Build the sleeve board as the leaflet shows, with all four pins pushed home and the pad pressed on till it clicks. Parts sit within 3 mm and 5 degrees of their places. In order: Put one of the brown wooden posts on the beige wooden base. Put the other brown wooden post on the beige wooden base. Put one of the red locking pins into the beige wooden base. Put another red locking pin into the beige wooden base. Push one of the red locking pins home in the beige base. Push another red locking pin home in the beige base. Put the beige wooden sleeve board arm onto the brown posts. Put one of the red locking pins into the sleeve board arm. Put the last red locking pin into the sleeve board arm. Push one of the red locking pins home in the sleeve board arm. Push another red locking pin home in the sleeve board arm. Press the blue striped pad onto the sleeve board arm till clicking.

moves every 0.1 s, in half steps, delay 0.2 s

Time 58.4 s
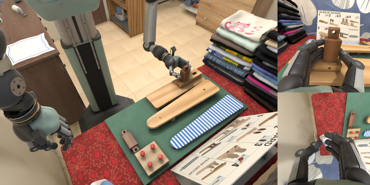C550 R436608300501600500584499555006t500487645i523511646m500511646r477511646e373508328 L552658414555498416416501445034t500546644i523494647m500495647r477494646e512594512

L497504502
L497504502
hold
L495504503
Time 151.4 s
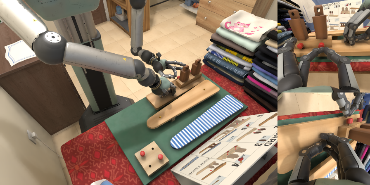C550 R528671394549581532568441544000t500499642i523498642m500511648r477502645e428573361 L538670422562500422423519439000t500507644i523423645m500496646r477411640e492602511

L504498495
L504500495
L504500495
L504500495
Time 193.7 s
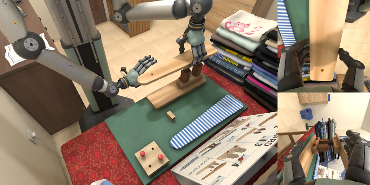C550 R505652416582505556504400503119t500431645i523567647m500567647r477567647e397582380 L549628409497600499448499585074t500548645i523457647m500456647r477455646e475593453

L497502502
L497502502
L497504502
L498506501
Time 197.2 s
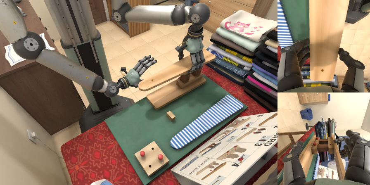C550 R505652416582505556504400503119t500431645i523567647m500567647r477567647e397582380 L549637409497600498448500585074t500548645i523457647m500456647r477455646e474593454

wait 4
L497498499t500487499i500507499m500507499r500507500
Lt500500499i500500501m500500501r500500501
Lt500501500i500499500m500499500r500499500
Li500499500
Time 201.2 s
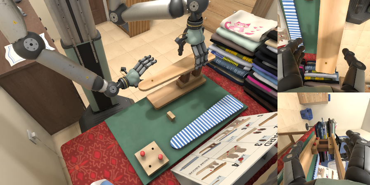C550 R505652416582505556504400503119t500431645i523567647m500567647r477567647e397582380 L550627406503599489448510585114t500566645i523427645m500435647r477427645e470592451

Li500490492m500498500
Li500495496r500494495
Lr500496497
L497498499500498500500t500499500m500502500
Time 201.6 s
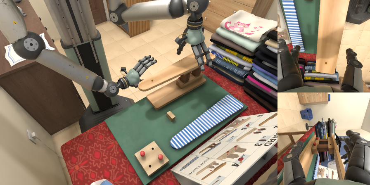C550 R505652416582505556504400503119t500431645i523567647m500567647r477567647e397582380 L550627406502599490448510585126t500575645i523400632m500426647r477401632e470592451

L499494496499494498500t500495500m500505500
L499492491499490496500t500492500m500508500
L499488484498486497500t500490499m500509499
L500486478496482498500t500490499m500510499
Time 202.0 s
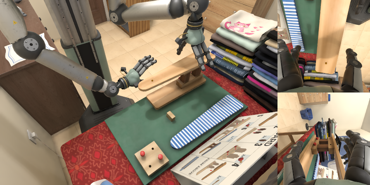C550 R505652416582505556504400503119t500431645i523567647m500567647r477567647e397582380 L550626405504599489446511583124t500572646i523399630m500430647r477397629e471592452

L499484469496478498500t500492499m500510499
L495486467496476501500t500493500m500510500
L493486464494474502500t500494500m500510500
L492488462494474502500t500493500m500511500
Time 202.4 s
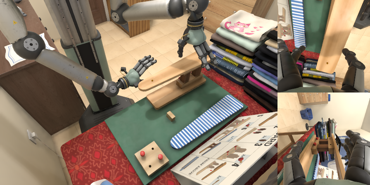C550 R505652416582505556504400503119t500431645i523567647m500567647r477567647e397582380 L550624399507599488435514574100t500561645i523399630m500443646r477397629e474592453

L490490459496476501500t500493500m500512500
L490492456495476503500t500492500m500512500
L489494454495476503500t500492500m500512500
L487498451495474503500t500491500m500511500
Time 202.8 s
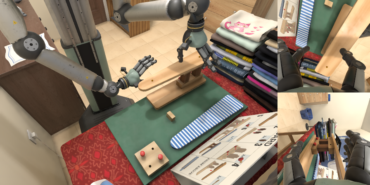C550 R505652416582505556504400503119t500431645i523567647m500567647r477567647e397582380 L549622391508599486422515560080t500554645i523399630m500456647r477397629e477592452

L483500449493476504500t500491500m500511500
L480502444493476504500t500491500m500511500
L475504437494476506500t500491500m500505500
L471506435494476506500t500491500m500504500
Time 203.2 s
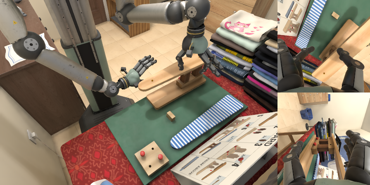C550 R505652416582505556504400503119t500431645i523567647m500567647r477567647e397582380 L546622380507598483411514544058t500545645i523399630m500469647r477397629e481592449

L466508431493476504500t500490500m500502500
L464510431493478504500t500488500
L463510429494478506500t500497499i500499499m500505499
L461510430494476506500t500491498i500501501m500515496r500502502
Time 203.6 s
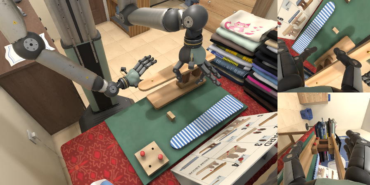C550 R505652416582505556504400503119t500431645i523567647m500567647r477567647e397582380 L540624365507598481404512527042t500535645i523399630m500475647r477397629e484591444

L462512432493476504500t500497500i500499499m500499500r500500499
L462514432493476504500t500497500m500500501r500500499
L463514433493476504500t500498501i500498498m500492502
L463514433493476504500m500496501
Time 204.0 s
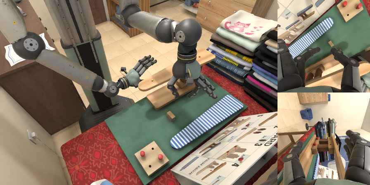C550 R505652416582505556504400503119t500431645i523567647m500567647r477567647e397582380 L533627349506597479401508509029t500528645i523399631m500481645r477399631e485589437

L460518436495476503500t500499500i500497497r500498498
L457522435495476503500
L456526433494476502500r500498498
L456530433494476502500
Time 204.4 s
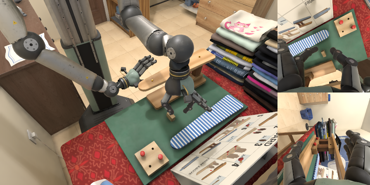C550 R505652416582505556504400503119t500431645i523567647m500567647r477567647e397582380 L525632335507597476401505490032t500526645i523399631m500476647r477402633e485587428

L456534438494478502500r500498498
L459536441493476500500
L464536449493476500500
L468536459494476502500
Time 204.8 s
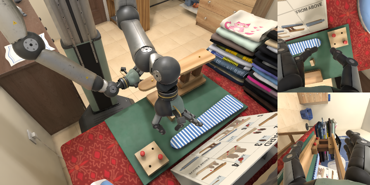C550 R505652416582505556504400503119t500431645i523567647m500567647r477567647e397582380 L516639320510596474404503472033t500526645i523399631m500476647r477404635e480582418

L478534474496476501500e492482469
L486534486497476499500
L492532491497476499500r500495496e505488482
L491530494498480501500
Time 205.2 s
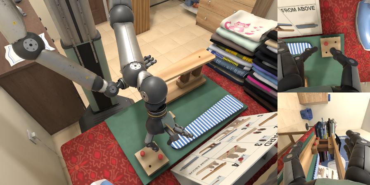C550 R505652416582505556504400503119t500431645i523567647m500567647r477567647e397582380 L511647312514595473411501455033t500526645i523399631m500476647r477405635e477578411

L496528498498488501500e507490486
L496524498r500496496
L498518501r500497497
L498512501r500497497
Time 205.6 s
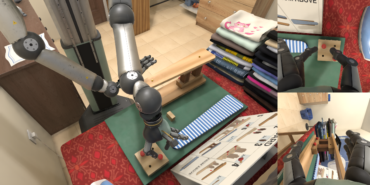C550 R505652416582505556504400503119t500431645i523567647m500567647r477567647e397582380 L510654310517595474417500445033t500526645i523399631m500476647r477400632e478576409

L497506502
hold
hold
L499498503
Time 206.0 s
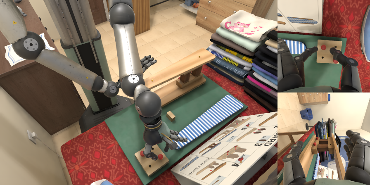C550 R505652416582505556504400503119t500431645i523567647m500567647r477567647e397582380 L509657310517595474417500445033t500526645i523399631m500476647r477401632e478576408

hold
hold
L501498502
L502498503
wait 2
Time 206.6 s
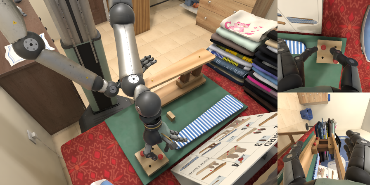C550 R505652416582505556504400503119t500431645i523567647m500567647r477567647e397582380 L510657310517595474417500445033t500526645i523399631m500476647r477401632e478576408

hold
L499504503
L499510503
L498518504
L498524504
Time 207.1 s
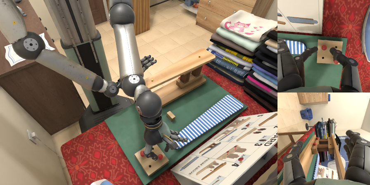C550 R505652416582505556504400503119t500431645i523567647m500567647r477567647e397582380 L510658310517595474417500445033t500526645i523399631m500476647r477401632e478576408

L499528503
L499526503
L498520501
L498514501
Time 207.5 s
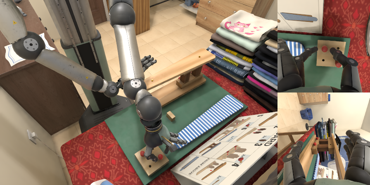C550 R505652416582505556504400503119t500431645i523567647m500567647r477567647e397582380 L510664311517595474417500445033t500526645i523399631m500476647r477401632e479574406

L499506503
hold
hold
Lt500497500i500498498m500504500
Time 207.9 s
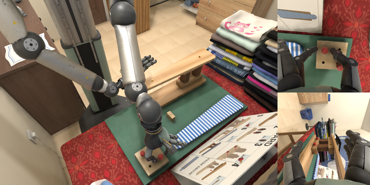C550 R505652416582505556504400503119t500431645i523567647m500567647r477567647e397582380 L510667311517595474417500445033t500526645i523399631m500476647r477401632e480573404

Lt500495500m500505500
Lm500505500
Lt500495500m500505500
Lt500495500m500505500
Lt500495500m500505500
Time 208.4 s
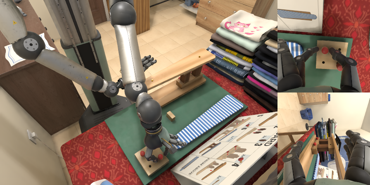C550 R505652416582505556504400503119t500431645i523567647m500567647r477567647e397582380 L510667311517595474417500445024t500522645i523400632m500481647r477401632e480573404

Lt500495500m500505500
Lt500501500m500505500
Lt500496498m500507497r500497497
Lt500487495i500501500m500519491r500500499
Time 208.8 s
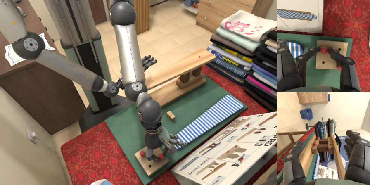C550 R505652416582505556504400503119t500431645i523567647m500567647r477567647e397582380 L510667310517595474417500445016t500518645i523400632m500485647r477401632e480573404

Lt500479490i500503503m500528484r500503502
Lt500477490i500506504m500530483r500505504
Lt500478490i500505504r500504503
Li500506504r500503502
